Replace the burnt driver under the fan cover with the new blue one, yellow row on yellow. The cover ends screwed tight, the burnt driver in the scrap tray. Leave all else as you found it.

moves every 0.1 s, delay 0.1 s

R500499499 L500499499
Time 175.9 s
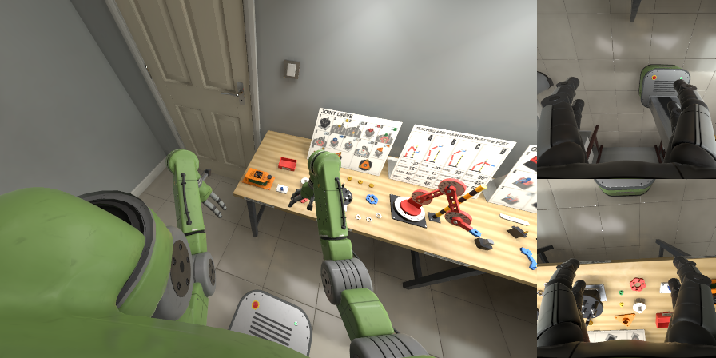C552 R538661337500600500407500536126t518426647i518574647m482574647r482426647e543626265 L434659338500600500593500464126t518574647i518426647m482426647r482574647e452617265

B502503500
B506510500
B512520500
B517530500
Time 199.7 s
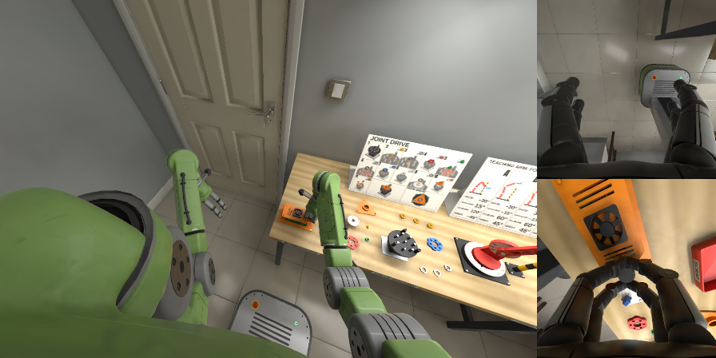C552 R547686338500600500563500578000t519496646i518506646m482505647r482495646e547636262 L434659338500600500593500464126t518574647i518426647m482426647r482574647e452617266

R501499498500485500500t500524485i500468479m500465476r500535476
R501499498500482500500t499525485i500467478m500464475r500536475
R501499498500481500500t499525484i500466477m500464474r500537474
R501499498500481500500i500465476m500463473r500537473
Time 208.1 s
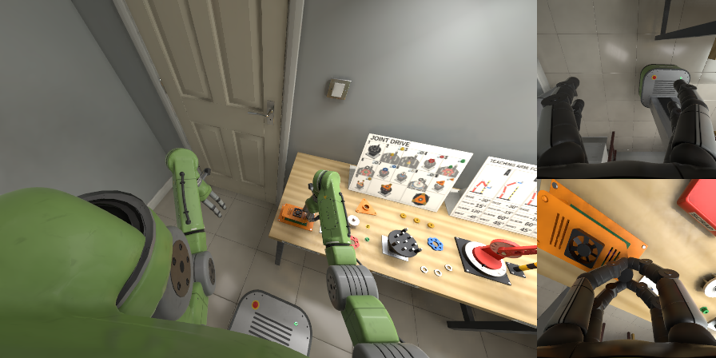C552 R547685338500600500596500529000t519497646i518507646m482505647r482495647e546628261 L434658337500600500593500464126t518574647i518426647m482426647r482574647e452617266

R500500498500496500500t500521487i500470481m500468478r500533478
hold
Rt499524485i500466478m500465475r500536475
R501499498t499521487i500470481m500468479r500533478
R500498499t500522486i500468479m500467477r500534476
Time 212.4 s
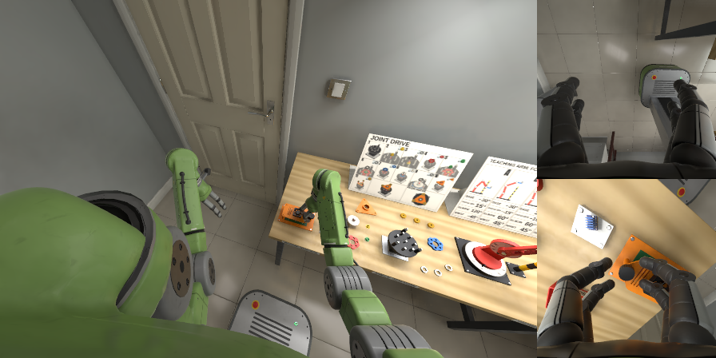C552 R546684338500600500401500487037t519473647i518526647m482527646r482474647e546634262 L434658337500600500593500464126t518574647i518426647m482426647r482574647e452617266

R500499499500551500500
R501500499500551500500
R501500499500552500500
R501499499501551500500
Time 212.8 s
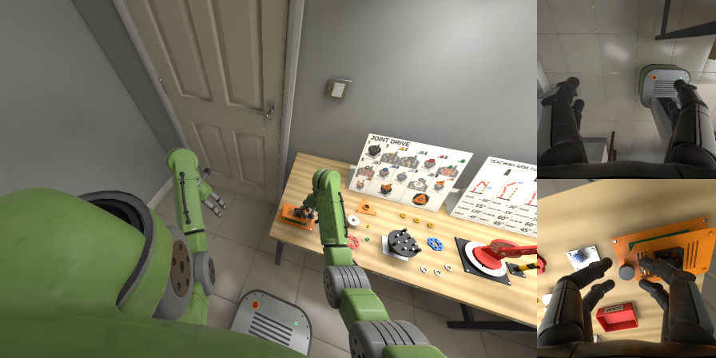C552 R546684338500600500420500559037t519473647i518526647m482527646r482474647e546635262 L434658337500600500593500464126t518574647i518426647m482426647r482574647e452617266

R501499499501551500500
R501500498500551500500
R501499498500551501500
R500498499500551500500
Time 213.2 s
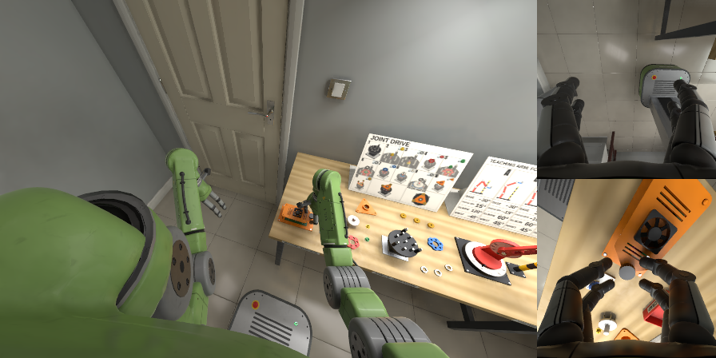C552 R547684338500600500483500599037t519473647i518526647m482527646r482474647e546636262 L434658337500600500593500464126t518574647i518426647m482426647r482574647e452617266

R499499499500551500500
R500500499501548500500
R500502499500530500500
R500502499500511500500
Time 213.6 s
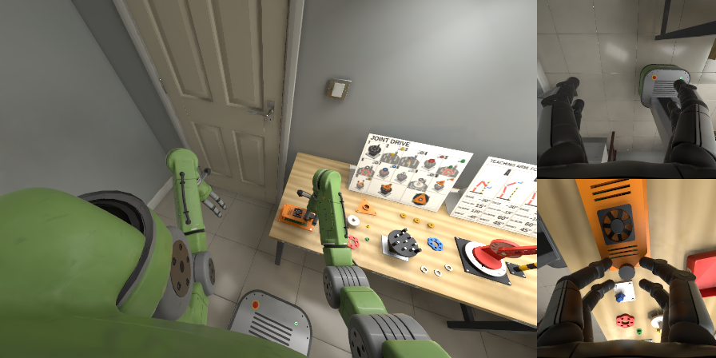C552 R547684338500600500555500584037t519473647i518526647m482527646r482474647e546636262 L434658337500600500593500464126t518574647i518426647m482426647r482574647e452617266

R500503499
R500504499
hold
hold
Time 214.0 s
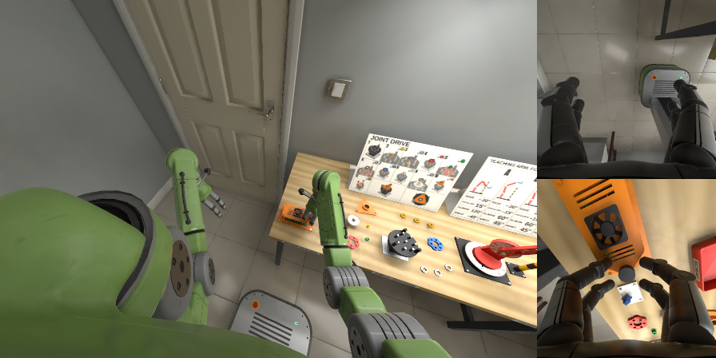C552 R546685338500600500563500578037t519473647i518526647m482527646r482474647e546636262 L434658337500600500593500464126t518574647i518426647m482426647r482574647e452617266

Rt500500499
hold
Rt500504500i500497500m500498500r500503500
R501500499i500495500m500495500r500505500
Rt500504500i500495500
